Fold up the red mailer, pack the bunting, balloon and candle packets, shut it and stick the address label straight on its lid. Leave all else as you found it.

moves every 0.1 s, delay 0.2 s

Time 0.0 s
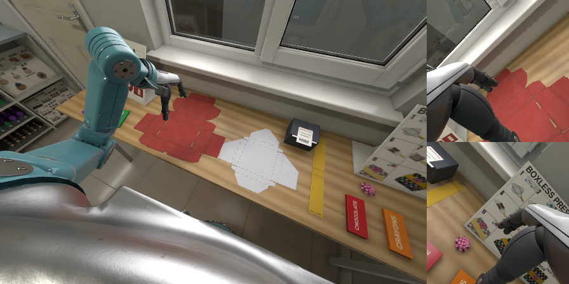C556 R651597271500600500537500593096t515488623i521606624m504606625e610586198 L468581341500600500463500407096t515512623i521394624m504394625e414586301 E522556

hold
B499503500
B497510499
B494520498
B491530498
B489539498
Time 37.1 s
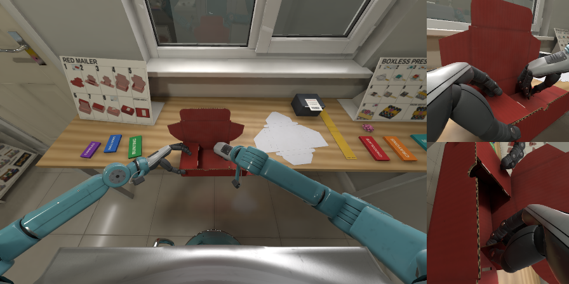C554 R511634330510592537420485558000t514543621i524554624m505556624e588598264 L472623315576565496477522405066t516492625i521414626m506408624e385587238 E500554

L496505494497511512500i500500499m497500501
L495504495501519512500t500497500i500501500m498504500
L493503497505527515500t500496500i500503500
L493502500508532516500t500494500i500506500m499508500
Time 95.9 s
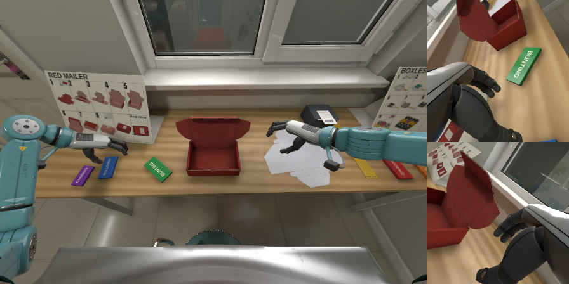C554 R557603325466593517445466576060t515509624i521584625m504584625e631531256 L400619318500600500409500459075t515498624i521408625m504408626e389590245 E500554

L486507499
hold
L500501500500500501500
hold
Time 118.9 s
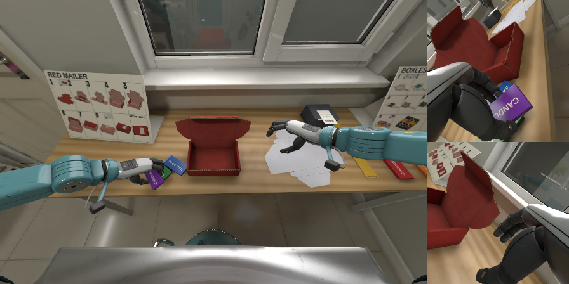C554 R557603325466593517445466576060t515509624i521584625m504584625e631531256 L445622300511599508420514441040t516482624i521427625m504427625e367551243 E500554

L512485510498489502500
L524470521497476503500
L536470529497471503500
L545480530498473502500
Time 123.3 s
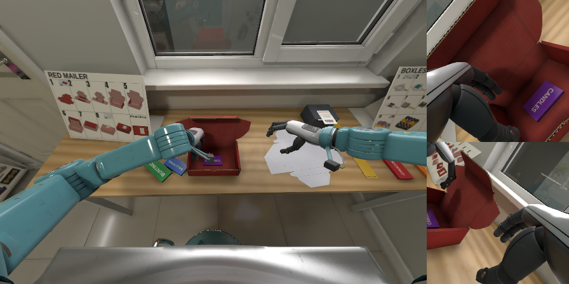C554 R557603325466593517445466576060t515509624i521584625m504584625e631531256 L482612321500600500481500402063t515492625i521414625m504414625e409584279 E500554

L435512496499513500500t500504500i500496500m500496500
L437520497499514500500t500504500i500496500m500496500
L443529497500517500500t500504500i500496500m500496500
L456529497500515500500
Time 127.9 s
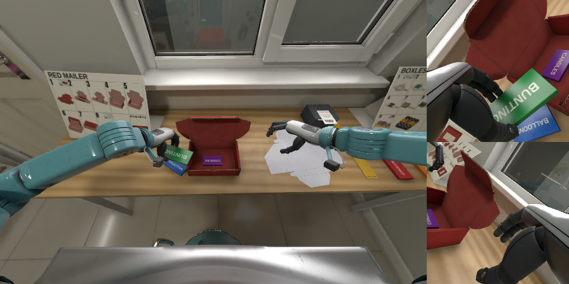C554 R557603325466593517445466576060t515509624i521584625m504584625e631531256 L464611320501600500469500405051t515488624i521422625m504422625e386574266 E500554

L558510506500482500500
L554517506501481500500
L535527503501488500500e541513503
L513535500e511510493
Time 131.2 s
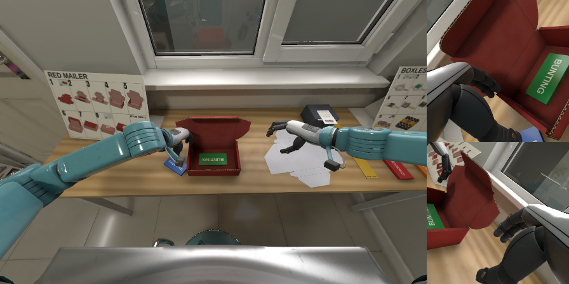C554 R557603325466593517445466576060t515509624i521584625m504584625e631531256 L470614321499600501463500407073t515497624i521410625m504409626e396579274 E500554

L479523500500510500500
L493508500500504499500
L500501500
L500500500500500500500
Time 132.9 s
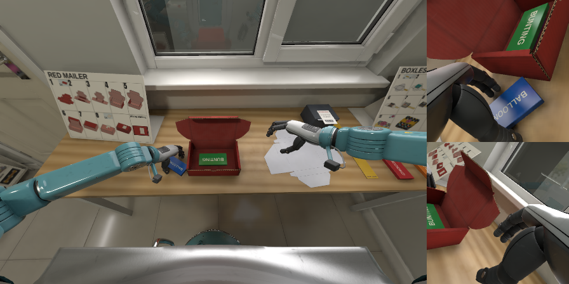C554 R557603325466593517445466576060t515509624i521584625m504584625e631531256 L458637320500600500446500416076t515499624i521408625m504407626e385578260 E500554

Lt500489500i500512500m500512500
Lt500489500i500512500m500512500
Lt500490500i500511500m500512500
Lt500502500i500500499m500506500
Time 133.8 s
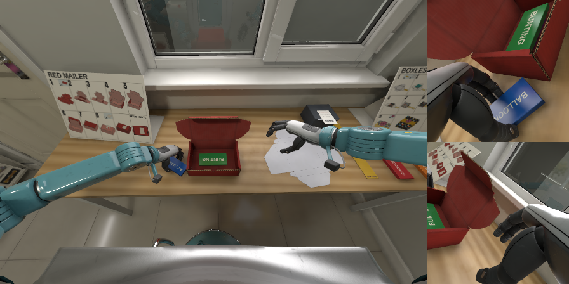C554 R557603325466593517445466576060t515509624i521584625m504584625e631531256 L458637320500600500446500416049t515487624i521424625m504423625e385578260 E500554

L495484501
L495467500
L496456499
L498468499
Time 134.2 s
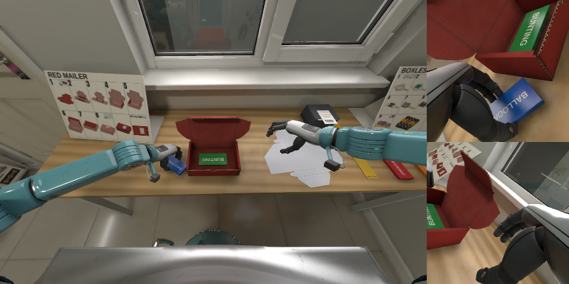C554 R557603325466593517445466576060t515509624i521584625m504584625e631531256 L457634320500600500446500416047t515486624i521424625m504423625e383576260 E500554

L499488500
hold
hold
hold
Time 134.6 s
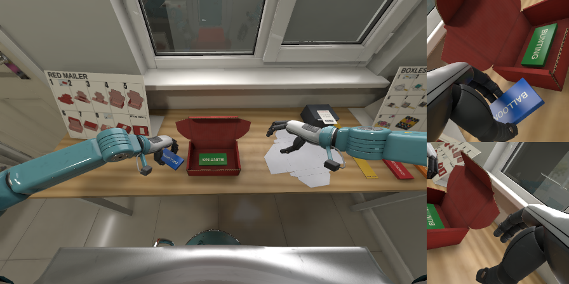C554 R557603325466593517445466576060t515509624i521584625m504584625e631531256 L456622320500600500446500416047t515486624i521424625m504424625e381571261 E500554

L512483501500491500500
L526468502500481500500
L540471502500478500500e540519536
L550484501500479500500e554524539
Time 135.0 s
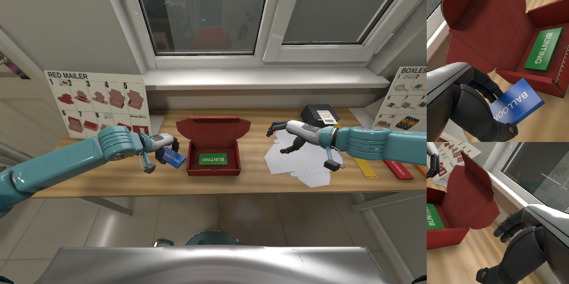C554 R557603325466593517445466576060t515509624i521584625m504584625e631531256 L459617321500600500454500411047t515486624i521424625m504424625e382572262 E500554

L557495503500481501500e566526537
L560502505500482501500e572523531
L558511506500483500500e570518521
L550519506501483500500e561515510
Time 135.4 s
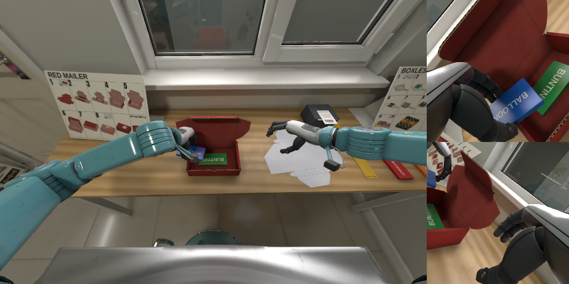C554 R557603325466593517445466576060t515509624i521584625m504584625e631531256 L480612322500600499482499402047t515486624i521424625m504424625e403581278 E500554

L530529504501489500500e536513499
L511535502e510511492
L501532502
L499525502
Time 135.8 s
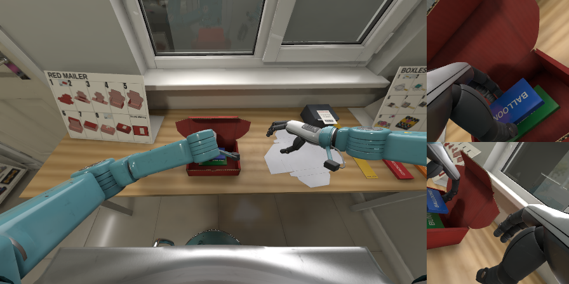C554 R557603325466593517445466576060t515509624i521584625m504584625e631531256 L497621324500600500502500400047t515486624i521424625m504424625e427588283 E500554

L500517501
L499511501t501490499i500507499m500503499
L499506501t500497500i500502500m500501500
Lt500501500i500499500m500499500
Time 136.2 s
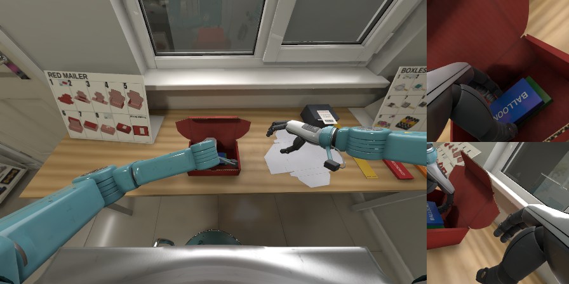C554 R557603325466593517445466576060t515509624i521584625m504584625e631531256 L497631325500600500501500400047t515486624i521424625m504424625e427591280 E500554

Lt500501500i500498500
Lt500501500i500498500m500498500
Lt500502500i500498500m500497500
Lt500505500i500493500m500493500
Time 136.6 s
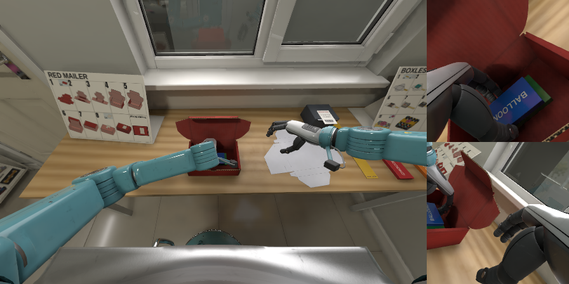C554 R557603325466593517445466576060t515509624i521584625m504584625e631531256 L497632325500600500501500400051t515488624i521423625m504422625e427591279 E500554

Lt500505500i500493500m500493500
Lt500503500
Lt501500500
Lt500499500
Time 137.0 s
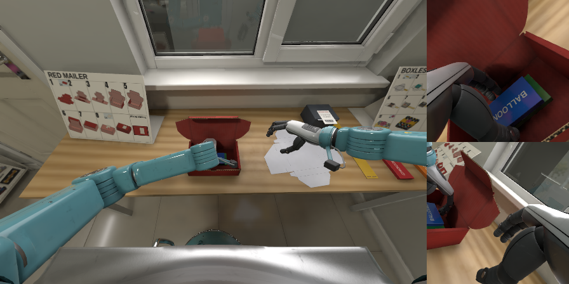C554 R557603325466593517445466576060t515509624i521584625m504584625e631531256 L497632325500600500501500400061t515492624i521416625m504416625e427591279 E500554

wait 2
L501487500
L501475499
L500467497
L496465493501502500500t500502500i500497500m500498500e496490509
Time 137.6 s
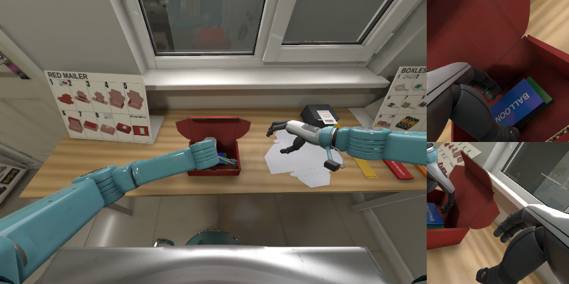C554 R557603325466593517445466576060t515509624i521584625m504584625e631531256 L497630325500600500501500400062t515492624i521415625m504415625e427591280 E500554

L481462484507514499500t500503500i500496500m500496500e466487502
L464464476513527498500t500502500i500498500m500498500e433483489
L450471480513532497500t500503500i500498500m500498500e411474474
L444479489510531496500e407465457
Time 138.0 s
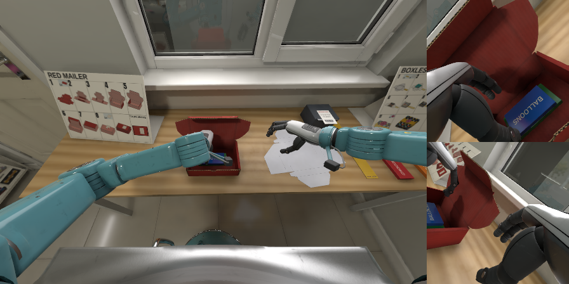C554 R557603325466593517445466576060t515509624i521584625m504584625e631531256 L492613320502600507488507401066t515494624i521412625m504412625e422587282 E500554

L440487496510527494500e413463436
L438493499512525493500e426458425
R496501500505493495500t500498500i500502500m500502500 L450496501511524495500e449454444
R491502501511483489500 L469498505507524498500e472456476
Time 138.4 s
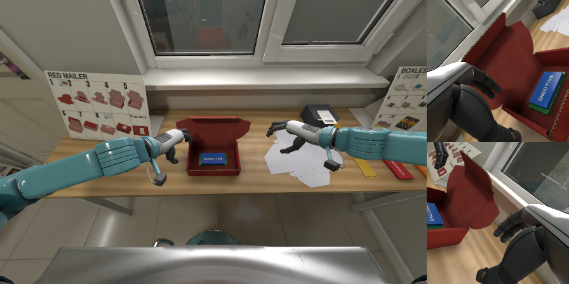C554 R557603325466593517445466576060t515509624i521584625m504584625e631531256 L469605316515597521449525418069t515496624i521411625m504411625e385575265 E500554

R488503503515477486500 L482500509505524501500t500501500i500499500m500499500e486464497
R488504503517476487500t500497500i500503500m500503500 L488502511508523504500e495475507
R488504502517476490500 L492503512512523506500
R489505503517477492500 L496504513515523507500t500501500i500499500m500498500
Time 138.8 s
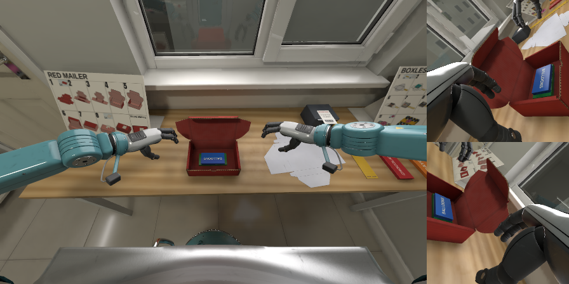C554 R553604326475594525423465554063t515508624i521586625m504586625e629529260 L457604319524594525425534444070t515496624i521411626m504411625e370557251 E500554

R489504506517479494500t500497500i500503500m500503500 L497504513517522506500
R489503507516480497500 L498504512519521505500i500499500
R490502507516479498500t500499500i500501500m500501500 L497504512520521504500t500502500i500498500m500499500e506521499
R489503510518477500500t500497500i500503500m500503500 L499505515521524502500m500499500e512535500
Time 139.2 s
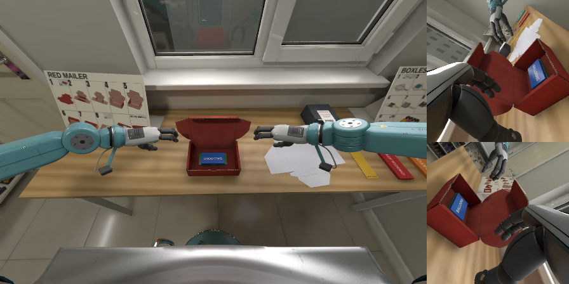C554 R548606328474588540408466517070t515505624i521589625m504589625e628533264 L455605325526589538409535479072t515497624i521410626m504409625e371553255 E500554

R486504515520474502500 L500505519522527499500e518539506
R485505522522471503500t500495500i500505500m501505500 L505504526524530497500t500504500i500496500m500496500
R485504531524468502500 L511503532526532498500
R488503528520474502500 L513502527521526499500
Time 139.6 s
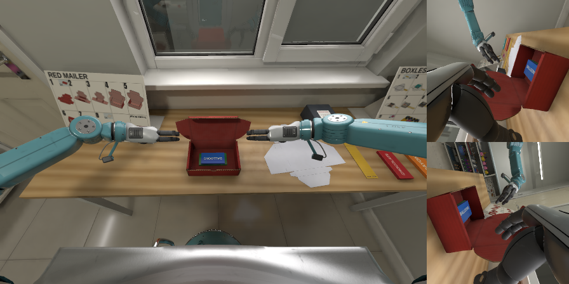C554 R542607334457575551410466473075t515502624i521592626m504592625e625542269 L456607332541575551409534524075t515498624i521408626m504408625e375566256 E500554

R494501515510487501500m500501500 L508501514510513500500
hold
hold
hold
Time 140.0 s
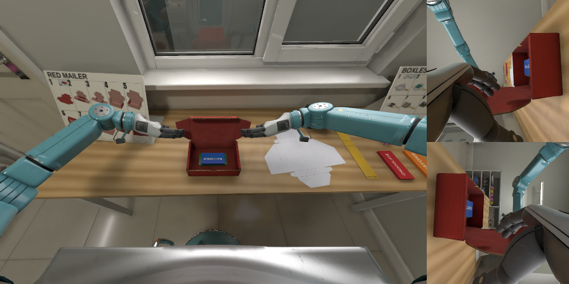C554 R538607342440562551423474441081t515499624i521595626m504595625e615549280 L460607341559562552422526557082t515502624i521405626m504405625e387575267 E500554

hold
R500500500500500500500
R487501502 L514502503
R463504507 L541505508e519507517
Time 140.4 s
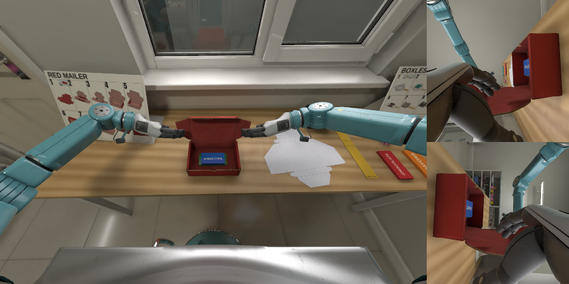C554 R538607343440562551423474442082t515498624i521595626m504595625e615549280 L460607341558562553421526556082t515502624i521405626m504405625e387575267 E500554

R456506507500502500500t500501500i500499500m500499500 L549507510500498500500t500498500
R470504503500506500500 L533504506500495500500t501493501i500503500m500502500
R485501497500514500500t500506500i500495500m500495500 L515502500500488500500t500495500i500504500m500505500
R493500493500523500500t500506500m500495500 L507501495500478501500t501500500i500504500
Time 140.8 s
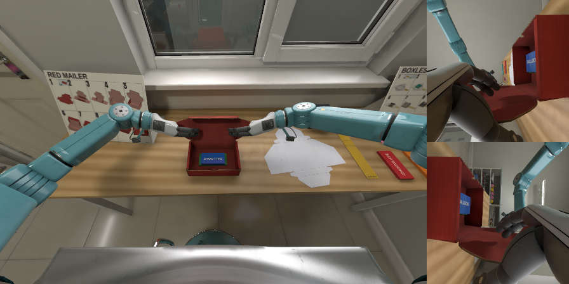C554 R525609344441562552422474443081t515499624i521595626m504595625e610551285 L475609344557562553420526555081t515501624i521405626m504405625e394577272 E500554

R496500491500525500500t500501500i500496500m500495500 L504501492500475500500t500502500i500504500m501500500
R497499492500519500500i500496500m500495500 L503500492501480499500i500504500m500499500
R498500495500514500500i500495500m499495500 L501500494500485499500i500504500e487486497
R499500496501513500500m499495500 L501500495500487500500i500504500e492490498
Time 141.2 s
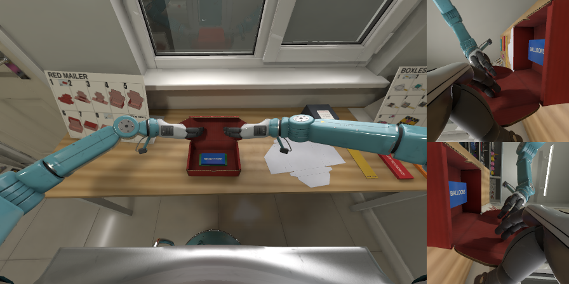C554 R522609343459562567409474469074t514501624i521590625m505591625e614553281 L477609343539563567408525530078t514502624i521410626m505407625e389577268 E500554

R500500496501513500500i500497500 L503499494500488499500t501497501i500501500m500501500e499505492
R500499495500513500500t501508501i500498500m500499500 L503498494500488499500t501485501i500507500m500505500e506523484
R499500495500514501500t502520501i500491500m500496500 L502499496500487499500t502473500i500513499m500509499e514535477
R495500494500518502500t502531498i500484498m500493499 L504499496500482498500t502467498i499518498m500511499e527549467
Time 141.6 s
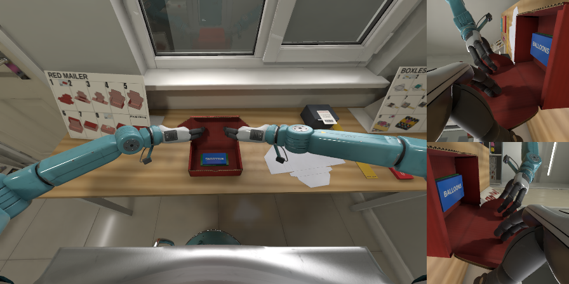C554 R523609341473562573404475486072t514499624i521585625m504587625e616557277 L477609341527562574404526513077t514502624i521413626m504406625e386575266 E500554

R491499493501523504500t503530497i499483498m500491499 L507499494501476496500
R489498492502527507500t502527494i499481496m500486498 L507499494501471494500t501478494i500516497m500515499
R488497494504531513500t502522494i500486497m500486498e472552487 L508497496503466487500t499509500i501493501m500507501
R487496496507533518500t502514496i500492498m500489499e462556485 L509497497506465482500t500508501i501493502m500500501e597545435
